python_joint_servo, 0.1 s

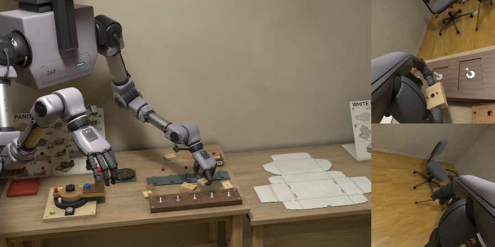R joints 19 17 123 -164 104 -171, 488 -203 1243, 0 0 -100, 100 0 0, 96, tips 15 -12 123, 26 105 124, 5 106 125, -16 106 122, -40 102 103. L joints -15 22 89 29 -38 -12, 376 398 897, 0 1 -100, -99 13 0, 22, tips 15 -21 108, 23 -71 110, 5 -45 63, -12 -42 56, -28 -39 51. Torso joints 783. Base. Camera 1451 -933 1879, -61 69 -38, 76 65 -2
right.servo_j([0.333, 0.289, 2.150, -2.858, 1.814, -2.980])
right.gripper.move(0.096)
right.move_thumb(0.015, -0.012, 0.123)
right.move_index(0.026, 0.105, 0.124)
right.move_middle(0.005, 0.106, 0.125)
right.move_ring(-0.016, 0.106, 0.122)
right.move_little(-0.040, 0.102, 0.103)
left.servo_j([-0.259, 0.380, 1.560, 0.499, -0.666, -0.205])
left.gripper.move(0.022)
left.move_thumb(0.015, -0.021, 0.108)
left.move_index(0.023, -0.071, 0.110)
left.move_middle(0.005, -0.045, 0.063)
left.move_ring(-0.012, -0.042, 0.056)
left.move_little(-0.028, -0.039, 0.051)
torso.move(0.783)
base.move(0.000, 0.000, 0.000)

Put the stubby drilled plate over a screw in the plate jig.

left.servo_j([-0.246, 0.420, 1.575, 0.763, -0.748, -0.573])
left.gripper.move(0.007)
left.move_thumb(0.016, -0.028, 0.107)
left.move_index(0.022, -0.063, 0.107)
left.move_ring(-0.011, -0.041, 0.056)
left.move_little(-0.027, -0.039, 0.052)
